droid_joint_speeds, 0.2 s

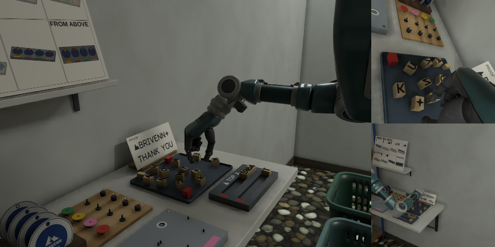R joints 1 49 -1 94 76 -65 -47, 468 -331 59, 0 2 -100, 70 71 1, 15, tips 15 26 124, 15 68 126, 6 43 75, -10 40 66, -21 39 60. Torso joints 779. Base. Camera 87 390 412, 49 -83 -29, -87 -50 -3

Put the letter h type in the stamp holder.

[0.42, -0.20, -0.28, -0.12, -0.53, 0.10, 0.67, 0.84, 0.000, 0.000, 0.000, 0.000, 0.000, 0.000, 0.000, 0.000, 0.000, 0.000, 0.000, 0.000, 0.000, 0.000, 0.000, 0.000, 0.000, 0.000, 0.00]
